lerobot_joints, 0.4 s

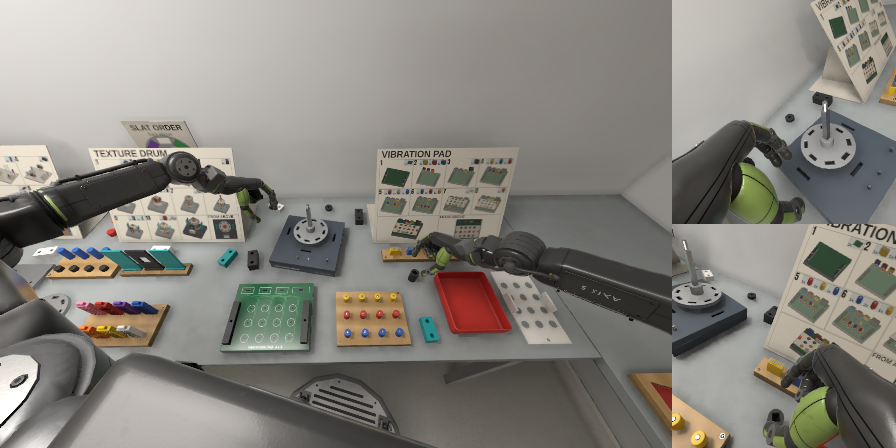R joints 80 55 -104 108 -107 28 -137, 464 -120 93, -17 38 -91, 91 40 -1, 27, tips 15 17 124, 15 76 125, 7 43 74, -10 40 66, -21 39 59. L joints 78 77 -88 97 111 -43 -5, 481 327 156, -11 -36 -93, -94 33 -1, 44, tips 15 -17 124, 24 -76 125, 6 -76 125, -10 -40 66, -21 -39 60. Torso joints 445. Base. Camera 99 20 611, 64 16 -75, 25 -97 0
{"right_j1.pos": 80.5, "right_j2.pos": 54.7, "right_j3.pos": -104.3, "right_j4.pos": 107.8, "right_j5.pos": -106.6, "right_j6.pos": 27.5, "right_j7.pos": -136.6, "right_grip.pos": 28, "right_thumb_x.pos": 15.0, "right_thumb_y.pos": 17.4, "right_thumb_z.pos": 124.2, "right_index_x.pos": 15.2, "right_index_y.pos": 75.8, "right_index_z.pos": 125.3, "right_middle_x.pos": 6.6, "right_middle_y.pos": 43.4, "right_middle_z.pos": 74.2, "right_ring_x.pos": -9.5, "right_ring_y.pos": 40.3, "right_ring_z.pos": 65.9, "right_little_x.pos": -21.3, "right_little_y.pos": 39.3, "right_little_z.pos": 59.3, "left_j1.pos": 77.6, "left_j2.pos": 76.8, "left_j3.pos": -88.4, "left_j4.pos": 96.6, "left_j5.pos": 111.3, "left_j6.pos": -42.6, "left_j7.pos": -4.8, "left_grip.pos": 46, "left_thumb_x.pos": 15.0, "left_thumb_y.pos": -17.3, "left_thumb_z.pos": 124.2, "left_index_x.pos": 24.0, "left_index_y.pos": -76.4, "left_index_z.pos": 125.3, "left_middle_x.pos": 6.0, "left_middle_y.pos": -76.2, "left_middle_z.pos": 125.2, "left_ring_x.pos": -9.7, "left_ring_y.pos": -40.3, "left_ring_z.pos": 65.9, "left_little_x.pos": -21.4, "left_little_y.pos": -38.9, "left_little_z.pos": 59.9, "t1.pos": 444.8, "forward.pos": 0.0, "left.pos": 0.0, "turn_left.pos": 0.0}

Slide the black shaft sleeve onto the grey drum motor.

{"right_j1.pos": 79.5, "right_j2.pos": 54.4, "right_j3.pos": -104.5, "right_j4.pos": 107.0, "right_j5.pos": -107.3, "right_j6.pos": 26.6, "right_j7.pos": -136.7, "right_grip.pos": 29, "right_thumb_x.pos": 15.1, "right_thumb_y.pos": 16.5, "right_thumb_z.pos": 124.4, "right_index_x.pos": 15.2, "right_index_y.pos": 75.8, "right_index_z.pos": 125.3, "right_middle_x.pos": 6.6, "right_middle_y.pos": 43.3, "right_middle_z.pos": 74.1, "right_ring_x.pos": -9.5, "right_ring_y.pos": 40.3, "right_ring_z.pos": 66.0, "right_little_x.pos": -21.3, "right_little_y.pos": 39.3, "right_little_z.pos": 59.2, "left_j1.pos": 78.4, "left_j2.pos": 89.4, "left_j3.pos": -85.7, "left_j4.pos": 101.7, "left_j5.pos": 113.5, "left_j6.pos": -46.6, "left_j7.pos": -5.2, "left_grip.pos": 46, "left_thumb_x.pos": 14.9, "left_thumb_y.pos": -17.4, "left_thumb_z.pos": 124.2, "left_index_x.pos": 24.0, "left_index_y.pos": -76.8, "left_index_z.pos": 125.3, "left_middle_x.pos": 6.1, "left_middle_y.pos": -76.7, "left_middle_z.pos": 125.8, "left_ring_x.pos": -9.8, "left_ring_y.pos": -40.3, "left_ring_z.pos": 65.7, "left_little_x.pos": -21.3, "left_little_y.pos": -38.9, "left_little_z.pos": 59.9, "t1.pos": 444.8, "forward.pos": 0.0, "left.pos": 0.0, "turn_left.pos": 0.0}
